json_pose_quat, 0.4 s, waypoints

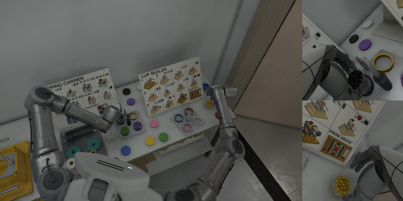R 834 -397 77, 0 0 -100, 94 34 0, 65, tips 12 10 134, 26 92 135, 7 92 135, -11 44 71. L 615 173 68, 0 0 -100, -96 -27 0, 44, tips 14 -20 134, 25 -80 135, 7 -79 135, -11 -47 60. Base. Camera -43 -146 1203, 58 10 -81, 16 -99 -1
{"right": {"position": [0.834, -0.397, 0.077], "rotation": [0.000, -0.572, -0.820, 0.002], "gripper": 0.065, "thumb": [0.012, 0.010, 0.134], "index": [0.026, 0.092, 0.135], "middle": [0.007, 0.092, 0.135], "ring": [-0.011, 0.044, 0.071]}, "left": {"position": [0.615, 0.173, 0.068], "rotation": [0.001, -0.797, 0.605, 0.001], "gripper": 0.044, "thumb": [0.014, -0.020, 0.134], "index": [0.025, -0.080, 0.135], "middle": [0.007, -0.079, 0.135], "ring": [-0.011, -0.047, 0.060]}, "base": [0.000, 0.000, 0.000]}

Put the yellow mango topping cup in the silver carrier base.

{"right": {"position": [0.834, -0.396, 0.075], "index": [0.025, 0.092, 0.135]}, "left": {"position": [0.615, 0.174, 0.067], "gripper": 0.029, "thumb": [0.013, -0.031, 0.132], "index": [0.025, -0.074, 0.135], "middle": [0.007, -0.074, 0.134]}}
